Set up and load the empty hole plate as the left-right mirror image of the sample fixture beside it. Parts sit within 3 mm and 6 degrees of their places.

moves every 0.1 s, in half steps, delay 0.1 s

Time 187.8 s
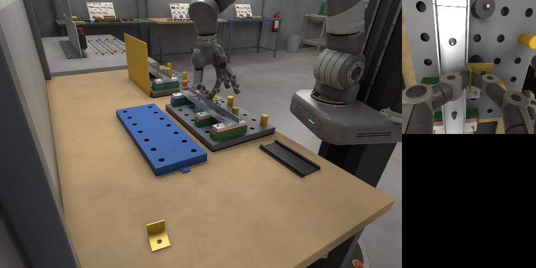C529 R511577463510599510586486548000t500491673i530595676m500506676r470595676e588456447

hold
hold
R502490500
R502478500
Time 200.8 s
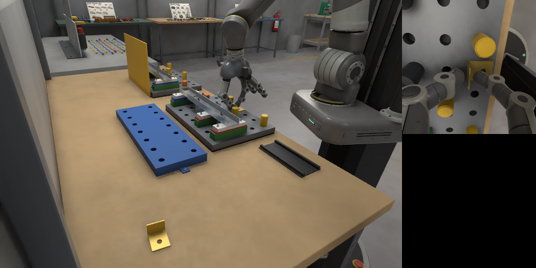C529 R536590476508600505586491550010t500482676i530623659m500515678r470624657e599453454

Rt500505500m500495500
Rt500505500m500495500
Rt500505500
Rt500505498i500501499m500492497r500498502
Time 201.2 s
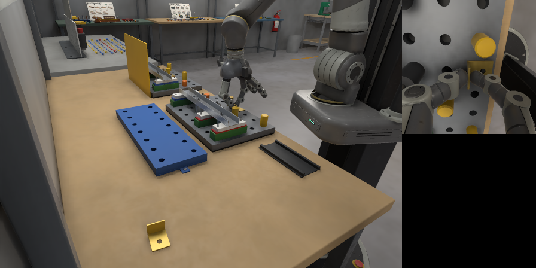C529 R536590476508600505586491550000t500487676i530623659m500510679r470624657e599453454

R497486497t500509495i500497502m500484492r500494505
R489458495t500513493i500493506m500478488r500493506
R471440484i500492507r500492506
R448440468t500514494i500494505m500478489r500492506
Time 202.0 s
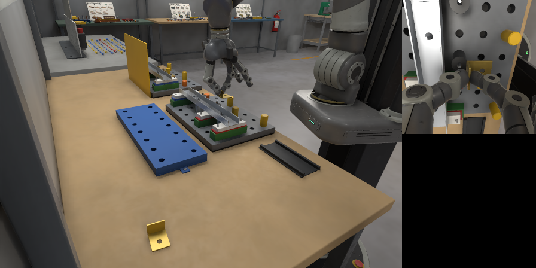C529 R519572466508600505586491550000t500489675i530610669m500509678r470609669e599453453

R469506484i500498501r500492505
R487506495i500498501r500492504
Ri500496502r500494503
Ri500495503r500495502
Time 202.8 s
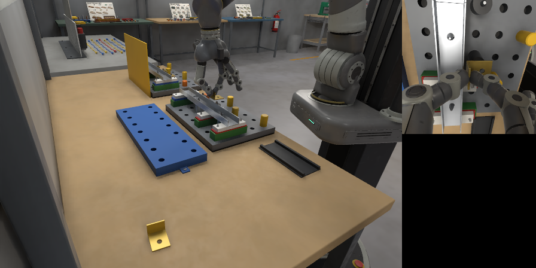C529 R513573463509599505586489550000t500489675i530601674m500509678r470595676e592455449

R495512497i500497501
R498512500
R500512502i500497501
R500510500i500496501
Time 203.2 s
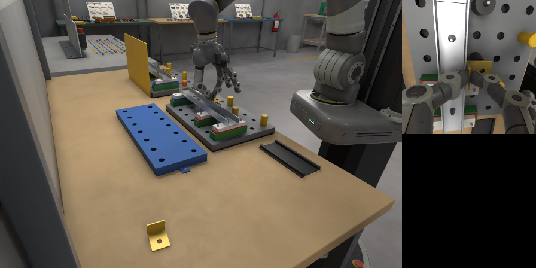C529 R512576463512599507585486550000t500489675i530598675m500509678r470595676e588456447

hold
R500500500
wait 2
R500504500
R500506500
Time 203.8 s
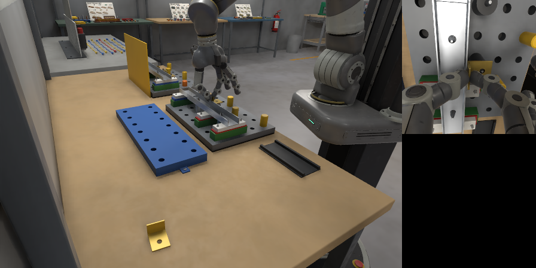C529 R512577463512599507586486550000t500489675i530594676m500509678r470595676e587456447

R500504500
hold
hold
Rt500507497m500489495
Rt500501500m500499500
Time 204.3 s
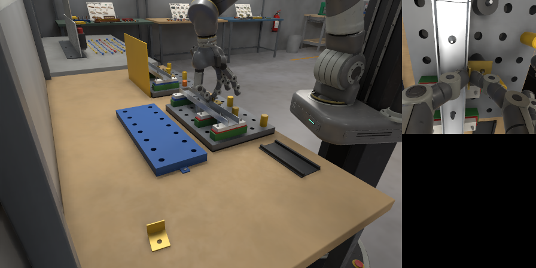C529 R512578463512599507586486550000t500489675i530594676m500509678r470595676e587456447

Rt500498500m500501500
Rt500497500m500502500
Rt500496500m500503499
Rt500492500i500509496m500508499r500509496
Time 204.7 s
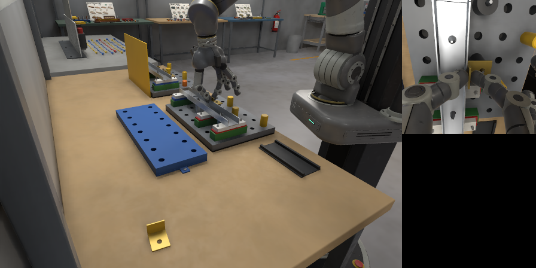C529 R512578463512599507586486550001t500487676i530594676m500511679r470595676e587456447

Rt500488500i500519490m500509500r500519490
Rt500492500r500520488
Rt500496500i500516489r500516489
Ri500513490r500512490
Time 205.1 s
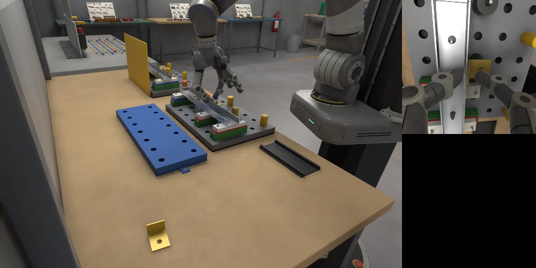C529 R512578463512599507586486550019t500477676i530609668m500519678r470611668e587456447

R499486496500498500500i500510492r500509493
R496462484500494500500i500506495
R490460458500486500500i500504497r500503498
R484486426500476502500
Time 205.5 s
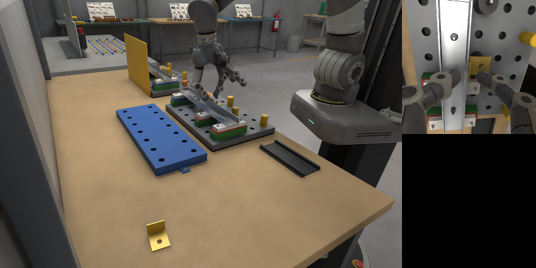C529 R512574461511599507584487552021t500476676i530622659m500521678r470624658e589456447

R477508402498468501500
R477516395498466500500
R474514397498466501500
R476512397498466501500
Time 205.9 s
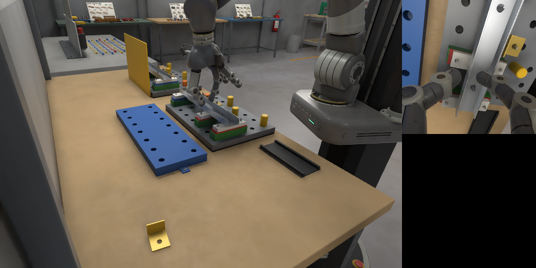C529 R508573444509599509573487567021t500476676i530625657m500521678r470625657e587457442

R476512399498468501500
R475516401497468503500
R475516401497466503500
R476512399498466501500
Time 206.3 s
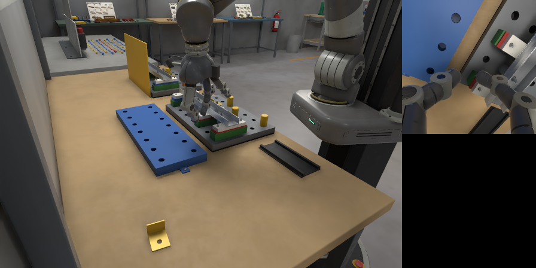C529 R501577418505599510550489586021t500476676i530625657m500521678r470624657e581460434

R476512397496468501500
R478514400496468501500
R477514402496466501500
R475514401498466501500
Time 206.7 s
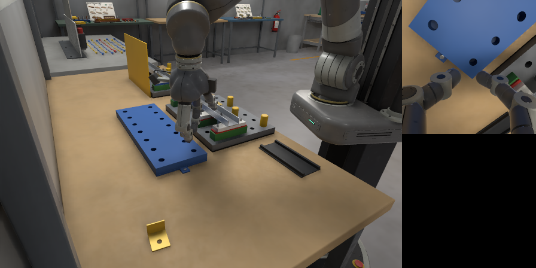C529 R496580396503600509527490596021t500476676i530625657m500521678r470624657e574466425

R476514399498468501500
R476512399496468501500
R477510402496468501500
R477510401496466501500
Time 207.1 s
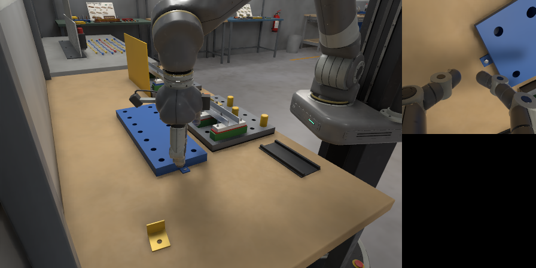C529 R491583373501600508501492600021t500476676i530625657m500521678r470624657e567474415

R477510401496466501500
R476512399496468501500
R475514401498468501500
R477514403498468500500
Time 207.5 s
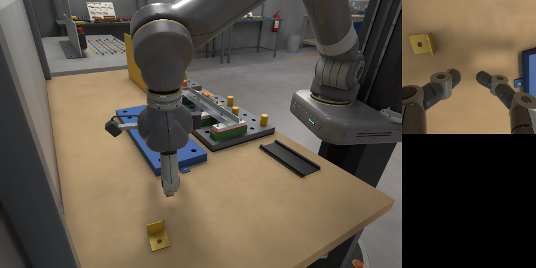C529 R485585350499600506475494597021t500476676i530625657m500521678r470624657e560486405

R481510427496476499500
R489504468
hold
hold
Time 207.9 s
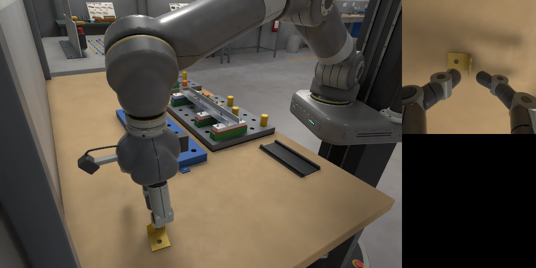C529 R482588335499600505459495591021t500476676i530625657m500521678r470624657e555499397

R500500500500500502500
hold
hold
hold
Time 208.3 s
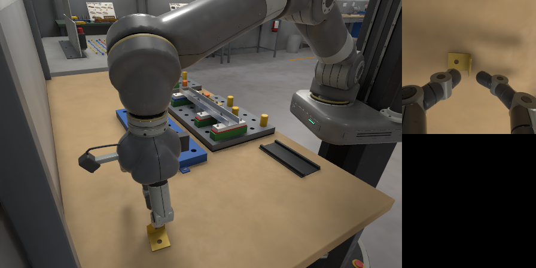C529 R482587335498600505459495591021t500476676i530625657m500521678r470624657e555499397

hold
R498498501
hold
hold
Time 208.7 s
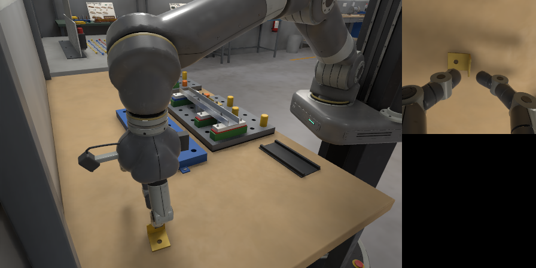C529 R481587335498600505459495591021t500476676i530625657m500521678r470624657e555499397

hold
R501524502500502500500
R501544504500506500500
R499546504500506500500
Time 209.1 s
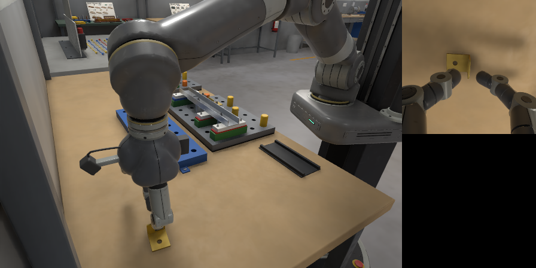C529 R482591335498600505460495591021t500476676i530625657m500521678r470624657e555499397

R500532502
R500516502500502500500
R500504502
hold
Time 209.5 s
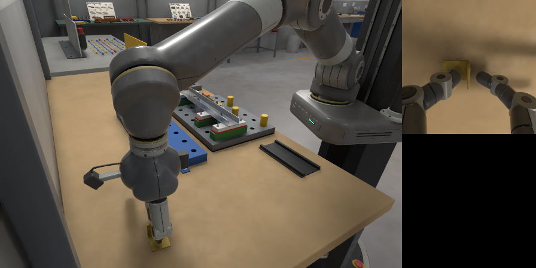C529 R481597336498600505463495593021t500476676i530625657m500521678r470624657e554501396

R500500500
Rt500504500m500495500
Rt500505500
Rm500495500
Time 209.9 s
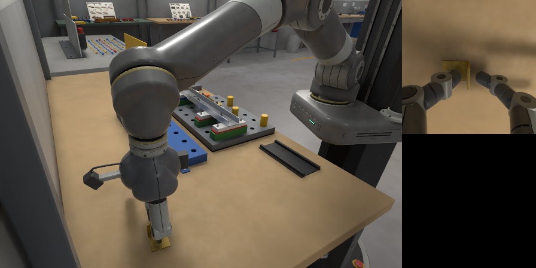C529 R481597336498600505462495593017t500478676i530625657m500519678r470624657e554501396

Rt500505500m500495500
Rt500505500m500495500
Rt500505500m500494500
Rt500505500m500494500
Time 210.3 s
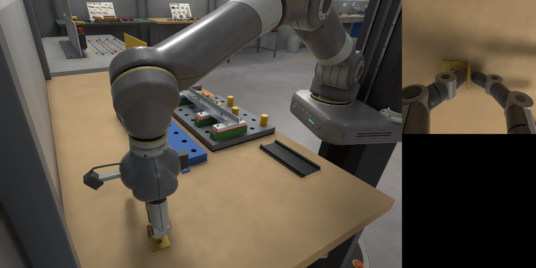C529 R481597336498600505462495593007t500483676i530625657m500513678r470624657e554501396

Rt500505500m500495500
Rt500502500m500499499
Rt500504498i500498502m500491496r500499501
R501494502t500509495i500493506m500483491r500495504
R503468511500498500500t500513493i500493506m500477488r500491507
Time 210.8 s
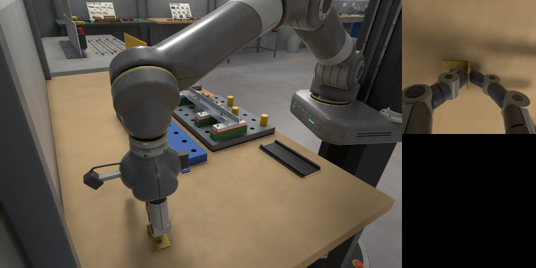C529 R481597336498600505462495593000t500487676i530624657m500510678r470624657e554501396

R504440524498494500500t500513494i500492506m500479489r500492506
R507436555498482500500i500492506r500492506
R508450582500470500500i500492506r500492505
R511468598500466500500i500492505r500492505
